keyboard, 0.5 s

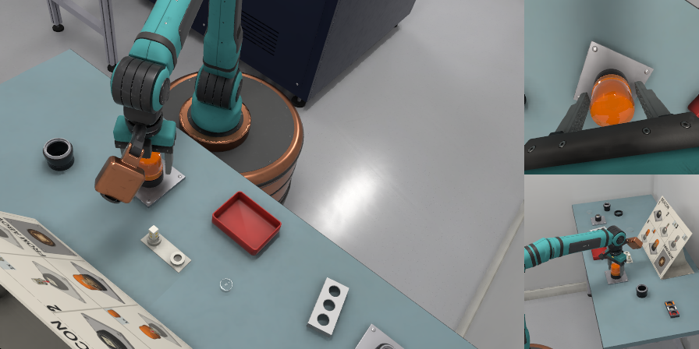R -118 807 623, 3 100 -1, 100 -3 -3, 71. Camera 854, 12 78 61, 99 -15 0

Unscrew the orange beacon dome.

> e33
